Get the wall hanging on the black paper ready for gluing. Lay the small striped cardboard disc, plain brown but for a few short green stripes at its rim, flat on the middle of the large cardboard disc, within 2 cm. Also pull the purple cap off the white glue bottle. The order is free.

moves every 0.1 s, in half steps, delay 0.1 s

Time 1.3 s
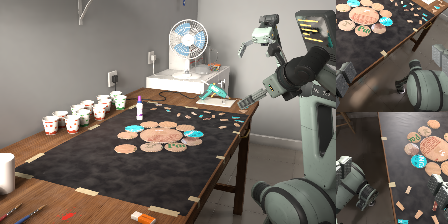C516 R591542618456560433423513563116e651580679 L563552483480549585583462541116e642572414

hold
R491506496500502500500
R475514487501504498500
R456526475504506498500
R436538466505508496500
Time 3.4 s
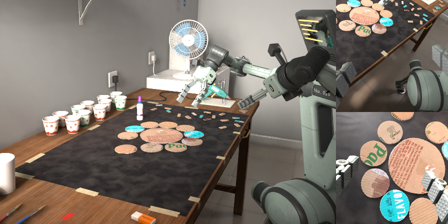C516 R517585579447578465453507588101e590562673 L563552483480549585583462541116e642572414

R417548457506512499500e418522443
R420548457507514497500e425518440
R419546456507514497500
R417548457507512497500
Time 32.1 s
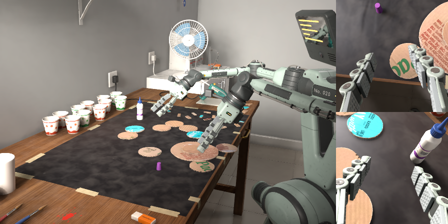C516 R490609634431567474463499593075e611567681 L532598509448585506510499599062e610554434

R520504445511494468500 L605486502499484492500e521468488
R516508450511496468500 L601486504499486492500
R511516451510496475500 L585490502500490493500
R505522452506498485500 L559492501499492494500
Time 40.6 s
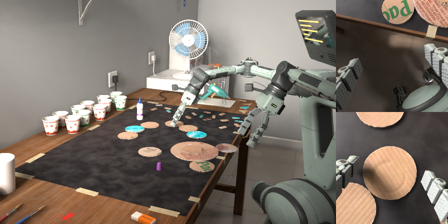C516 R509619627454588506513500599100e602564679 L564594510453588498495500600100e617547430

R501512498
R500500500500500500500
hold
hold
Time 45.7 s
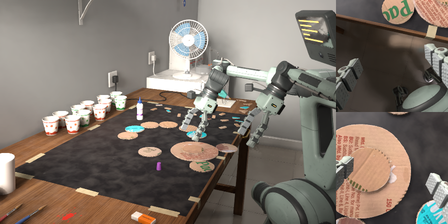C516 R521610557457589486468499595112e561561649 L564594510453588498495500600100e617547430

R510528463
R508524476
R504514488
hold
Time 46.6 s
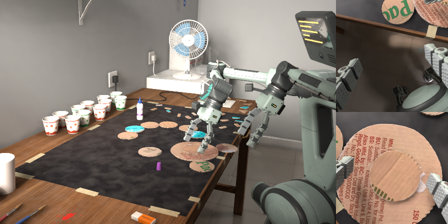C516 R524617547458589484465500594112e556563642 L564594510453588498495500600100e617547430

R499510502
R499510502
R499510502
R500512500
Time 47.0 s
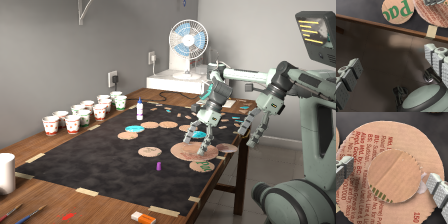C516 R524620548458589484464500593112e556564642 L564594510453588498495500600100e617547430

R500512500
R500510500
R500500500
hold
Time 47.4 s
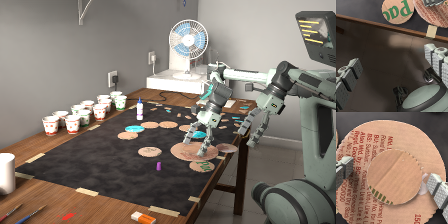C516 R524621548457589484465500594114e556564642 L564594510453588498495500600100e617547430

hold
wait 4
R499502502
R496504505
R491504509
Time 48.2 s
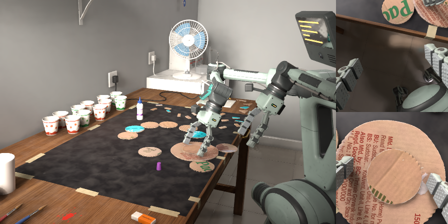C516 R524620548458589484465500593113e556564642 L564594510453588498495500600100e617547430

R488504513
R487502515
R488502513
hold
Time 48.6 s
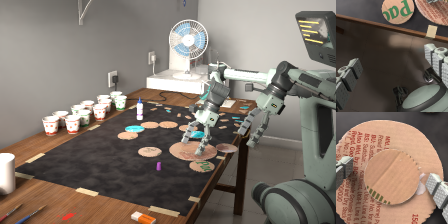C516 R522620550458589484464500593113e558564644 L564594510453588498495500600100e617547430

hold
hold
R497504500
R496504502
R494504505
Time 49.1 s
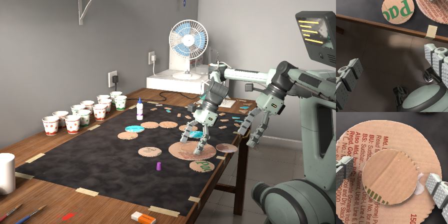C516 R521621551458589484464500593113e558565645 L564594510453588498495500600100e617547430

R489504512
R483504517
R478504524
R477504525
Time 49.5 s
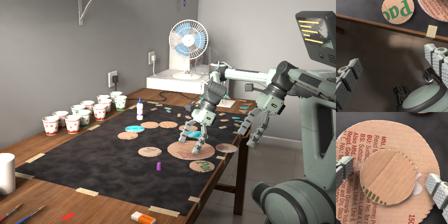C516 R519621553458589484464500593114e559565647 L564594510453588498495500600100e617547430

R478502526
R482502521
R489502512
hold
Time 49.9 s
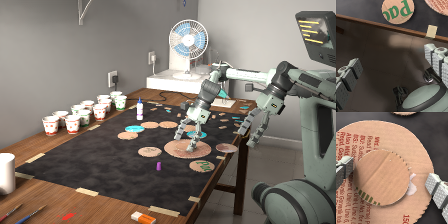C516 R515620558458589484465500593113e562565650 L564594510453588498495500600100e617547430

hold
R500486500 L493504507502506501490
R500468503 L484506515502514504500
R501458523499502502500 L477510525501522506500
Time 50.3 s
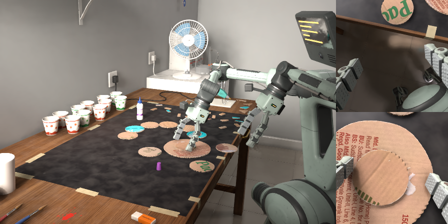C516 R514620559458589484465500594112e562565651 L563594511453588499497499600100e617548430

R499458549499506502500 L471514533503528507500
R500462572500508500500 L466516537504532508500
R499462583500510500488 L464518536503534510500
R499464590502510501500 L465518539503534510500
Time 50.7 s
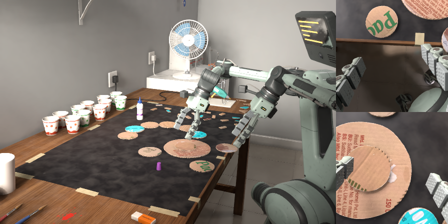C516 R514611568457589485468500595112e569563658 L557597517450586510517498599090e615552430

R499466590502510501500 L465516539503534510500
R498466588500510500500 L463516537505534511500
R498464588500510500500 L466516537506534509500
R499464590502512501500 L466518537504534508500
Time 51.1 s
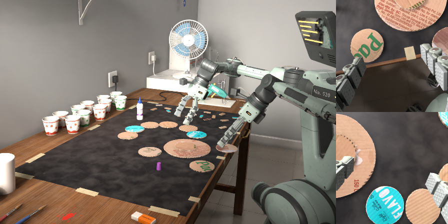C516 R514603588455589488475500597108e582563669 L549601525449582525542498591090e613559432

R497466589502512501500 L467518535503534510500e490518510
R498468585500510500500 L471522533504532508500
R500472574500508500500 L473524527504528508500
R500478554502506501500 L473532527504518505500
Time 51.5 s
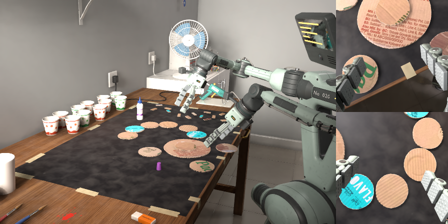C516 R514595608454588491483501598100e595565676 L542605533453578540564499577090e610564434

R500486534502504501500 L474542528
R497494518 L478540524
R498498506500502500500 L486532512
L494518505
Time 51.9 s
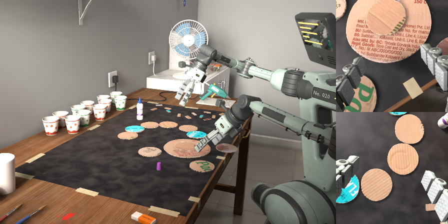C516 R514592616453588493486500599100e600565678 L536613539455577545570499572090e606570438

hold
hold
hold
hold
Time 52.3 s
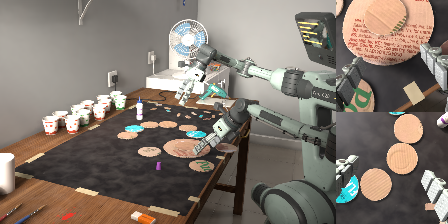C516 R514592616453588493486500599100e600565678 L536615540454577545570500572090e606571439

L498504499499502502500
L498510499
L500512497
L500512497
L500512500
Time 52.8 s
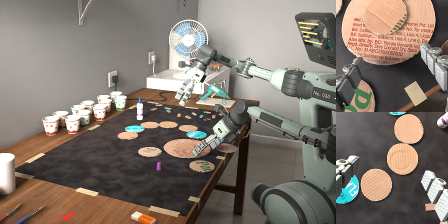C516 R514592616453588493486500599100e600565678 L535617540454577545570500571090e606572438

L500512500
L500510500
L500510500
hold
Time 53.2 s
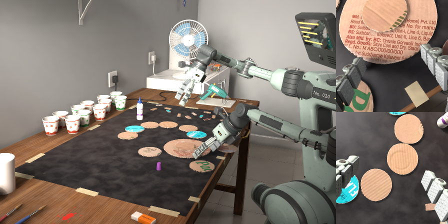C516 R514592616453588493486500599100e600565678 L535619540454577545570500571090e606573438

L500500500
hold
hold
hold
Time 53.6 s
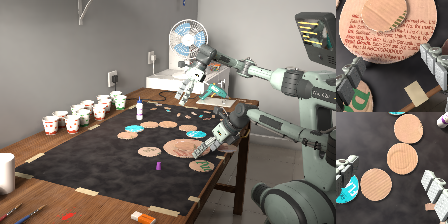C516 R514592616453588493486500599100e600565678 L535619540454577545570500571090e606573438

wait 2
Re504484501 L495500506
L489500512
L481500519502500501500
L475502524502502501500
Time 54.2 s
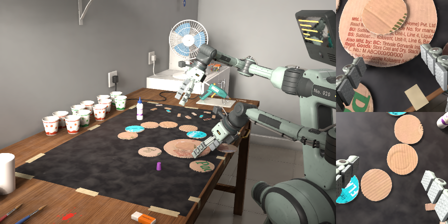C516 R514591616453588493486500599100e600563678 L534619541454577545570500571090e605572440

L470500528500504500500
L470500528500504500500
L473500527500504500500
L473502527500504500500
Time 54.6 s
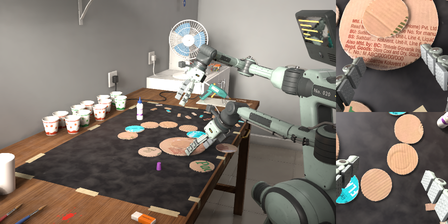C516 R514592616453588493486500599100e600563678 L528619546455576547572500569090e601573446

L470502528499504502500
L470502528499504502500
L470502528500506500500
L468502526500506500500
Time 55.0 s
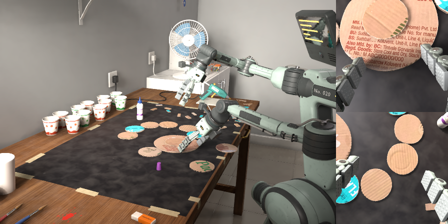C516 R514591616453588493486500599100e600563678 L522619553457576548574500567090e596573453

L468502526500506500500
L470504528500506500500
L473504527502506501500
L474504526502506501500
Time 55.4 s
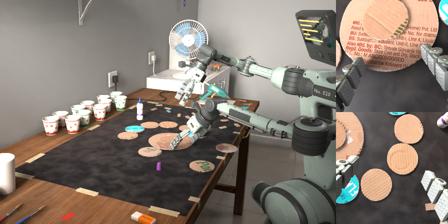C516 R514591616453588493486500599100e600563678 L515618558460577550578500563091e592573461

L476504527499508502500
L476504530499508502500
L474504528500508500500
L476504527500508500500
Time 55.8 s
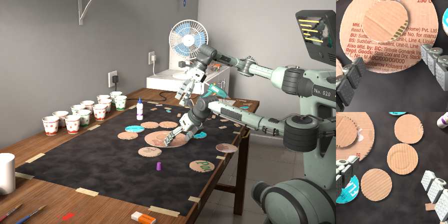C516 R514591616453588493486500599100e600563678 L510618564462577552581500558090e589574468

L478504526500508500500
L481504523500506500500
L488506513502504501500
hold
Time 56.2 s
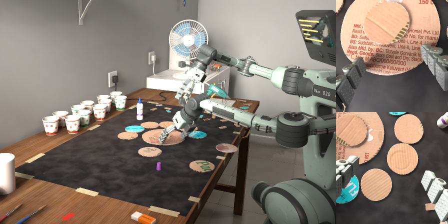C516 R514591616453588493486500599100e600563678 L505618570466577554585500553090e587575477

L500504500
hold
L499504502
L495504506
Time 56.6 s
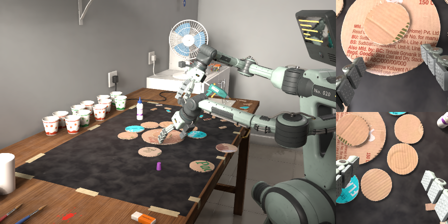C516 R514592616453588493486500599100e600563678 L505618570466576555585500553090e587575477

L492504511
L489504515
L492502511
L500490500
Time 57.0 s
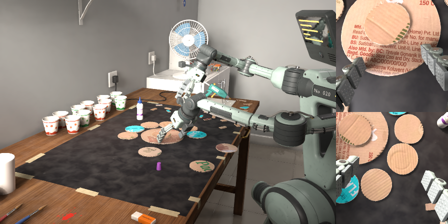C516 R514591616453588493486500599100e600563678 L504618572466576555585500553090e586575480

L509474487500498500500
L518466479500494500500
L528470478498488499500
L535482483498480496500
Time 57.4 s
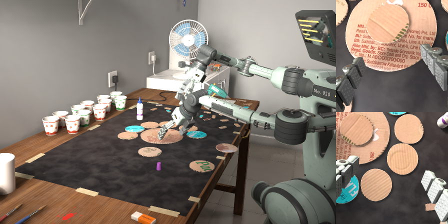C516 R514592616453588493486500599100e600563678 L505614570465576554584500554090e587572476

L538488488499472494500
L543496489497468493500
L543496489497466493510
L543498489497466493500
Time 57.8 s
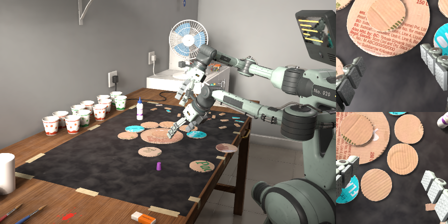C516 R514592616453588493486500599100e600563678 L514611567457578545572498570090e588566469

L543498489497466493500
L544498490497466493500e501472498
L544498490497466493500e499472504
L544498490497466493500e499474509
